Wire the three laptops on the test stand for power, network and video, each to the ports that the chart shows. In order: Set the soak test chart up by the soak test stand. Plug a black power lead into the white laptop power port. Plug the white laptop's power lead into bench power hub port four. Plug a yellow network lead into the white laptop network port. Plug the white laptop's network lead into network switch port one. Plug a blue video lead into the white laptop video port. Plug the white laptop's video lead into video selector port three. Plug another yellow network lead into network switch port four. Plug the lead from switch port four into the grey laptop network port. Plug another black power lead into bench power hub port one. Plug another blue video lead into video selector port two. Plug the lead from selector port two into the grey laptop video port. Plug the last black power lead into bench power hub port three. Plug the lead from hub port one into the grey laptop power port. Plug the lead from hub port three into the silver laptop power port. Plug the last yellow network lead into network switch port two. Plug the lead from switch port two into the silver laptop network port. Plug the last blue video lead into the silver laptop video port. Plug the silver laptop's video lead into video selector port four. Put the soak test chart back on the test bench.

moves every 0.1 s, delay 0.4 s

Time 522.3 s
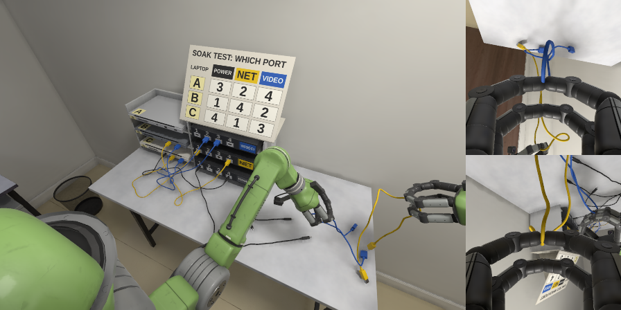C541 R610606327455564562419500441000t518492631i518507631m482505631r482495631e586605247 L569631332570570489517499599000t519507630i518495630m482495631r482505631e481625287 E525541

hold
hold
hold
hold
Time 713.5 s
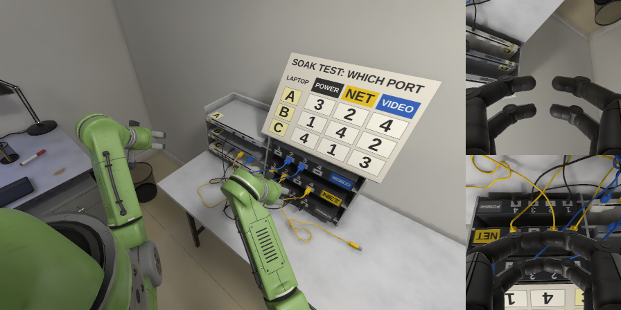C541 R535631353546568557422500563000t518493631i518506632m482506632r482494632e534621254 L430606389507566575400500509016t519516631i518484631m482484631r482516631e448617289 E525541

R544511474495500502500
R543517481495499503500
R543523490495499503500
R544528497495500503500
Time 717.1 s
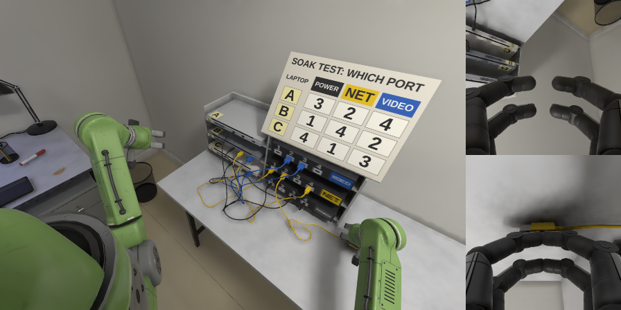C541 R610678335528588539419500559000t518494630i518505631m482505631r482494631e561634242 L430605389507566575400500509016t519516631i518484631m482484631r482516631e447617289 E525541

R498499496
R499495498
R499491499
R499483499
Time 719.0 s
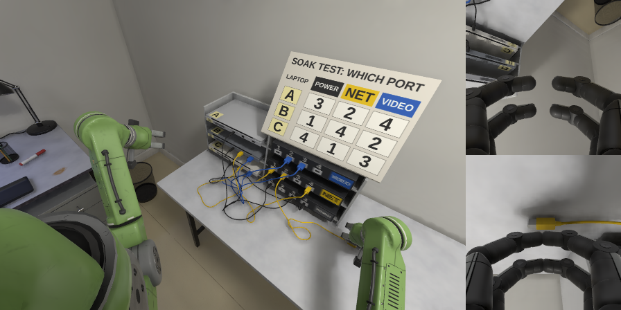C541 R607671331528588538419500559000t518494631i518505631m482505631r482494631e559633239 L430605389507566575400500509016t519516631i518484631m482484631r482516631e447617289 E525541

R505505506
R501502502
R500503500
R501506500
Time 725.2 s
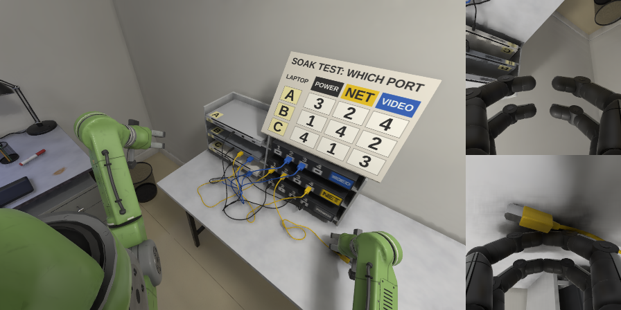C541 R597680330516588544406500534000t518494631i518505631m482505631r482495631e556636233 L430605389507566575400500509016t519516631i518484631m482484631r482516631e447617289 E525541

R499489498
hold
hold
hold
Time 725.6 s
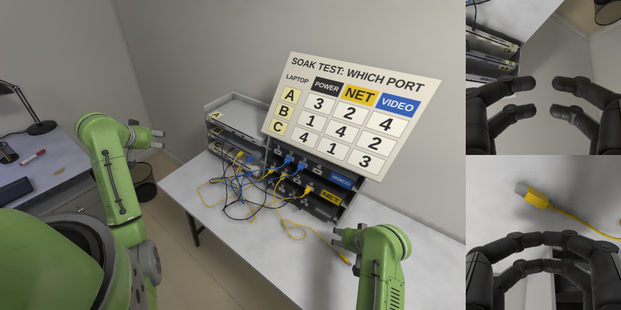C541 R596669329517588544406501534000t518494631i518505631m482505631r482495631e556633233 L430605389507566575400500509016t519516631i518484631m482484631r482516631e447617289 E525541

R504494501500501500500 L509501499t500502500i500498500m500497500r500503500
R508487502501502500500 L520504499t500503500i500496500m500496500r500504500
R514477504501504500500 L535509501499501500500i500497500
R519470506501505500500 L547513503
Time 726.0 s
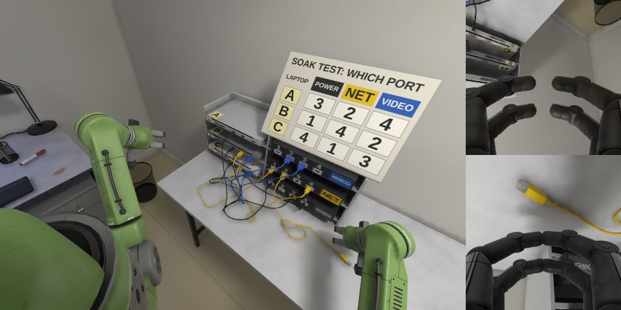C541 R595666329516588544406500534000t518494631i518505631m482505631r482495631e556633233 L430605389507566575400500509016t519516631i518484631m482484631r482516631e447617289 E525541

R523464507501506500500 L555514502499503501500
R524464504501507499500 L557514498499506501500
R524465496502508499500 L555514489498512500500
R525468486502508499500 L552513480497518500500
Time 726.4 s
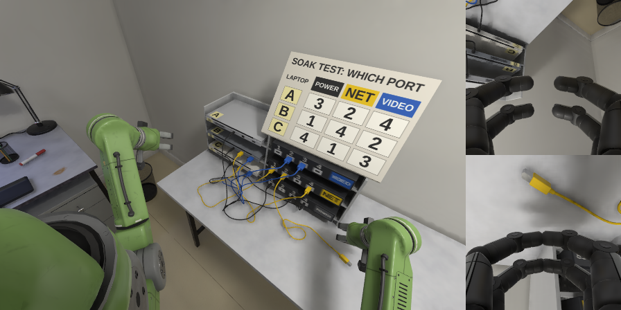C541 R599661330518588544407500537000t518494631i518505631m482505631r482495631e558631236 L438607390507566574400500509021t519519631i518481631m482481631r482519631e451619288 E525541

R525471479503509498500 L549510472496524501500
R524474474503509497500 L547509467495529501500
R524476472503509497500 L546507465495531501500
R525476472503510498500 L546507466495532502500
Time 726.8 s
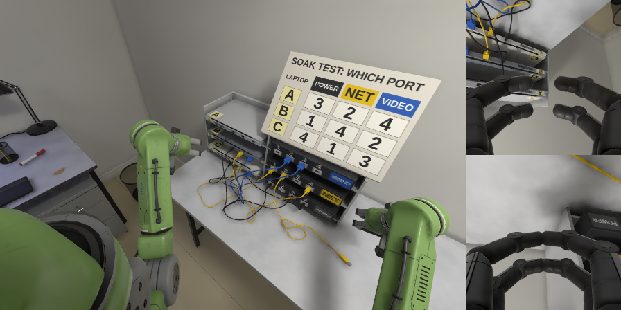C541 R608646331523587544411500546000t518494631i518505631m482505631r482495631e562625242 L462614389513568572402499518022t519519631i518481631m482481631r482520631e457622284 E525541

R525476472503510498500 L546507466496532503500
R525476473503509497500 L546506465496531503500
R524477473503509497500 L546506463496531503500
R523477472503510497500 L546506463497532504500
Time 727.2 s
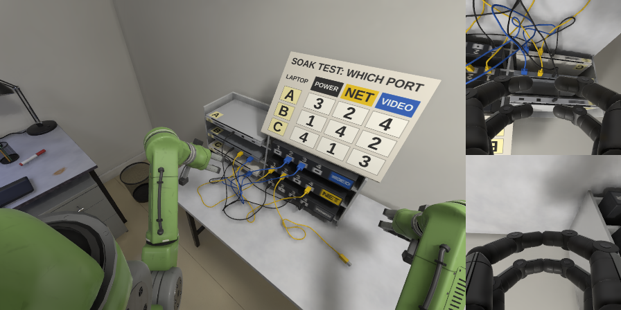C541 R619635322531584545418500557000t518494631i518505631m482505631r482495631e564622240 L484618376536573558416499554022t519519631i518481631m482481631r482520631e460622279 E525541

R523476471502510497500 L545506463498532504500
R523476472502510497500 L544505464498531504500
R520479474501509497500 L544509464498527503500
R515483476501508498500 L545515465499524501500
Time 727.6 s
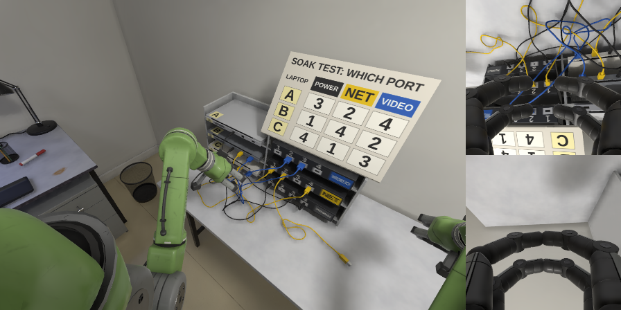C541 R630625310540581544426500568000t518494631i518505631m482505631r482495631e565620237 L504622360553578534447499585022t519519631i518481631m482481631r482520631e462620277 E525541

R509488481500508500500 L543523466500518498500
R504492486499507502500 L541527468500512496500
R500495489498507502500 L541531468499509494500
R498496490497506503500 L542532467499507493500
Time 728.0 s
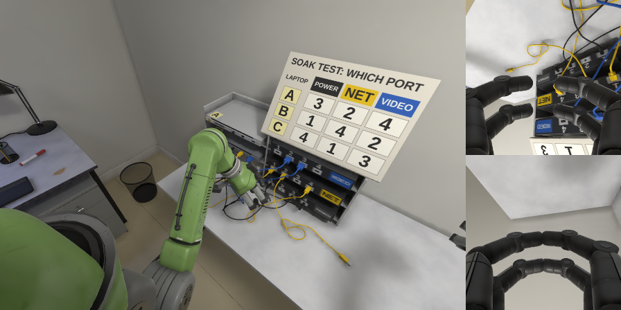C541 R640615299549577540437500577000t518494631i518505631m482505631r482495631e568617235 L524625344557582508488499599022t519519631i518481631m482481631r482520631e466617278 E525541

R497497490498506503500 L542532468499506494500
R498497490498506503500 L542531471500507494500
R500497493499504502500 L544527478500510496500
R502496497 L547524486500513500500
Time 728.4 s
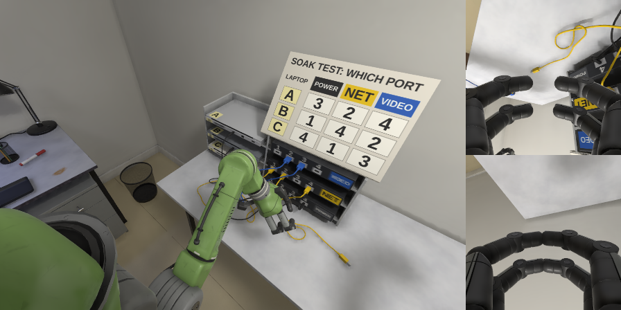C541 R643612292551578535444500583000t518494631i518505631m482505631r482495631e568614235 L541635331560580496507499600022t519519631i518481631m482481631r482520631e468624275 E525541

R505496501501499499500 L553522497501517504500
R507495504501498497500 L556520507503520507500
R507496505501497497500 L551520514504519507500
R505496504501497497500 L542521516504514505500
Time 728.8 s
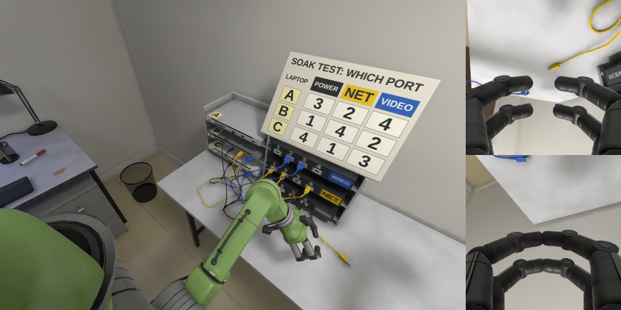C541 R643610288551582528452500588000t518494631i518505631m482505631r482495631e569612235 L562650317564576487520500598022t519519631i518481631m482481631r482520631e472631273 E525541

L528517514503508503500
R499497500 L515511511502504501500
L504505507
R497498499501500500500
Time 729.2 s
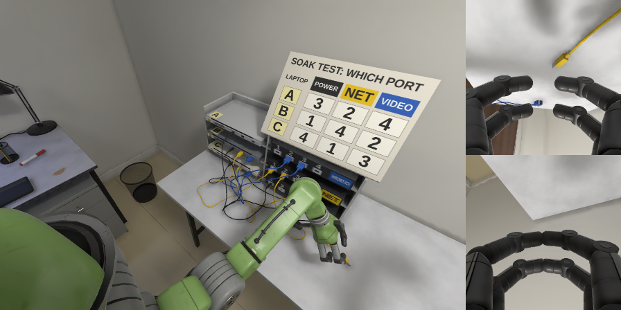C541 R645609289552580530450501586000t518494631i518505631m482505631r482495631e570611235 L584660317551581473546501589022t519519631i518481631m482481631r482520631e492625287 E525541

hold
hold
hold
hold
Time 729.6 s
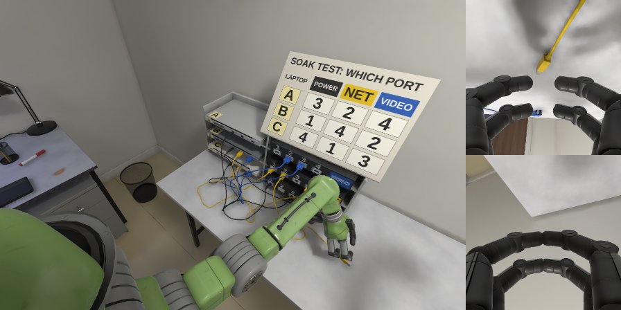C541 R646608290553579531449501586000t518494631i518505631m482505631r482495631e570612236 L592666321546584470554501584022t519519631i518481631m482481631r482520631e502620293 E525541

R498499500 L499499501
L499499502
hold
hold
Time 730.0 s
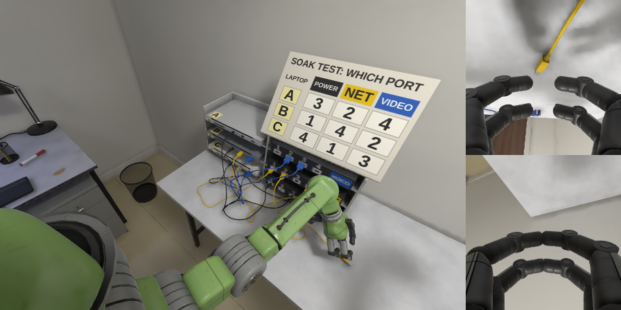C541 R646608290553579532449500586000t518494631i518505631m482505631r482495631e570612236 L592666322546584471553500585022t519519631i518481631m482481631r482520631e502620293 E525541

hold
L500503498498500497500r500499500
L502507497496501493500
L504513496493502488500
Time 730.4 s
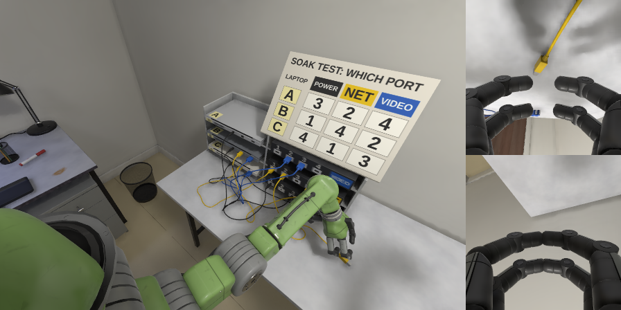C541 R646608290553579532449500586000t518494631i518505631m482505631r482495631e570612236 L592666322546584471553500585022t519519631i518481631m482481631r482520631e502620293 E525541

L506516495491503485500
L505518494490503485500
L505517494491502487500
L503515496495500492500
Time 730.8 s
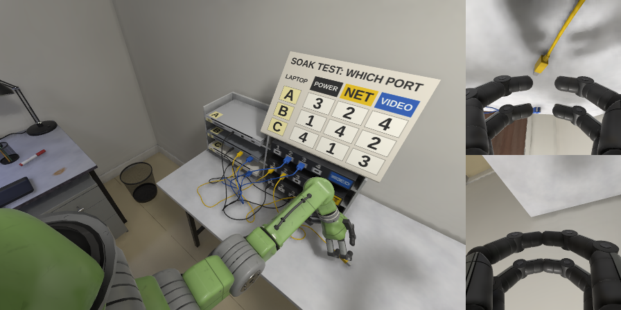C541 R646608290553579532449500586000t518494631i518505631m482505631r482495631e570612236 L593668322550581468554500584022t519519631i518481631m482481631r482519631e501621294 E525541

L500513498498500496500
L499510499
L499507499
hold
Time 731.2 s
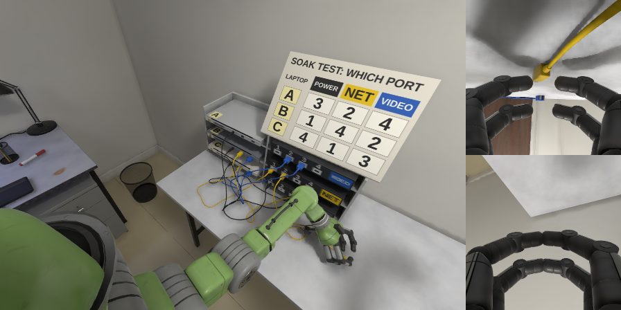C541 R646608290553579532449500586000t518494631i518505631m482505631r482495631e570612235 L596674319563564456557500582022t519519631i518481631m482481631r482519631e499625296 E525541

Li500501500
Lt499501501
hold
Lt500499501i500503501m500503500r500497500
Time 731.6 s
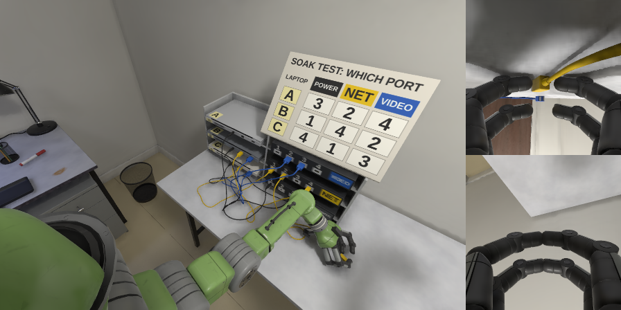C541 R646608290553579532449500586000t518494631i518505631m482505631r482495631e570612236 L597678319565561455557499582022t519518630i518480630m482481631r482519631e500626297 E525541

L499504498t500496501i500504501m500505500r500495500
Lm500505500r500495500
Lt500496500i500505501m500505500r500495500
R499499500 Lt500497500m500505500r500495500
Lt500497500i500505501m500505500r500495500
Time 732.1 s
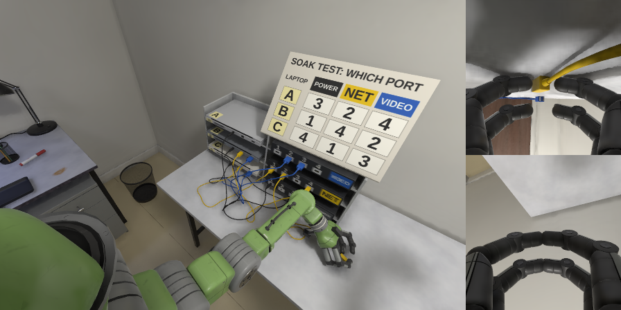C541 R646608291553579532449500586000t518494631i518505631m482505631r482495631e570612236 L597678319565561455557499582022t518519630i518481630m482481631r482518631e500626297 E525541

Lt500497500m500505500r500495500
Lt500499500i500502501m500505500r500495500
Lt500502500i500499500m500505500r500495500
Lt500498499i500504499m500503498r500497498
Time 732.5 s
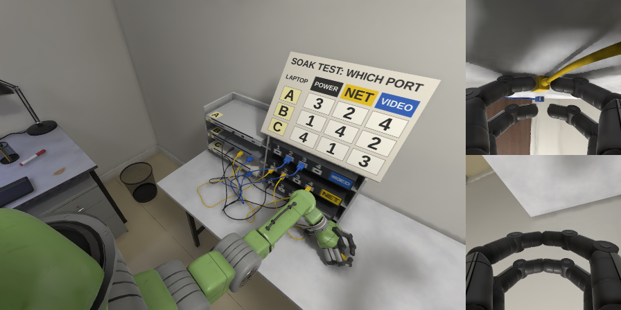C541 R646608290553579532449500586000t518494631i518505631m482505631r482495631e571612236 L598678319565561455557499582014t518514630i518484630m482487631r482513631e500626297 E525541

Lt500493496i500511494m500510492r500490492
Lt500489493i500518490m500516487r500484487
Lt500489493i500519489m500517488r500483487
Li500520489m500517489r500483488
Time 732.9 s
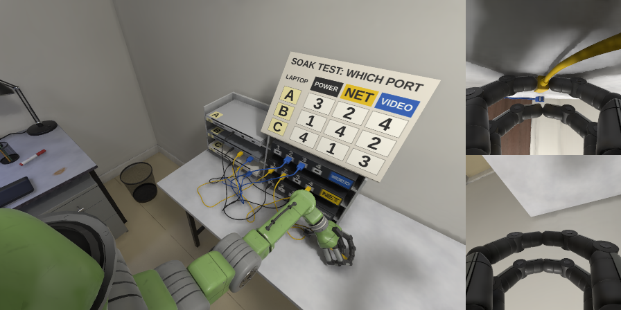C541 R646608291553579532449500586000t518494631i518505631m482505631r482495631e571612236 L598678319565561455557499582011t518513630i518486630m482493631r482507631e500626297 E525541

hold
L498501499
L499497499
L499492499
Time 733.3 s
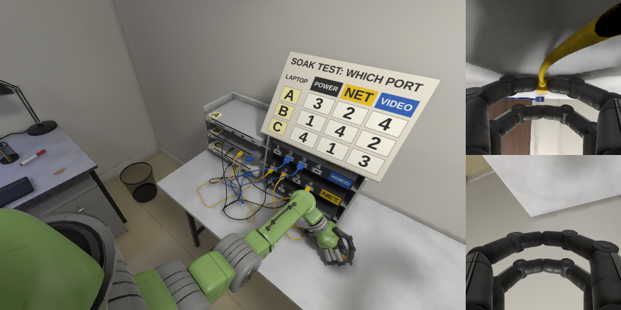C541 R646608291553579532449500586000t518494631i518505631m482505631r482495631e570612236 L598678319565561455557500582007t518510628i518487629m482494628r482505629e500626297 E525541

L499487499t501491495i500517490m500515491r500485490
L498484499t501494498i500512494m500509495r500490495
L498485499t500496499i500509496m500507497r500492497
L499490500t500496498r500492496
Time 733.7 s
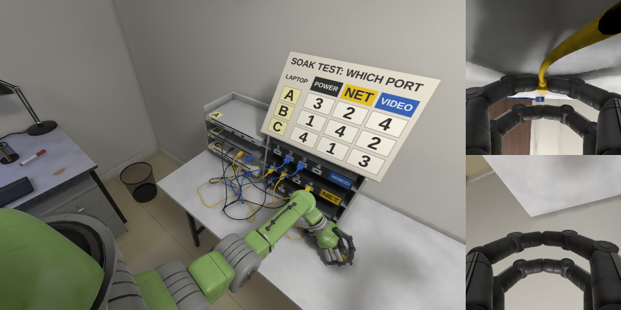C541 R646608291553579532449500586000t518494631i518505631m482505631r482495631e570612236 L597678319565561455557500582007t518510629i518487630m482495628r482505629e500626297 E525541

Li500509495
L499499500
hold
Rt500509494i500486491m500486491r500514490 L498498498t500495497i500510494m500508495r500491494
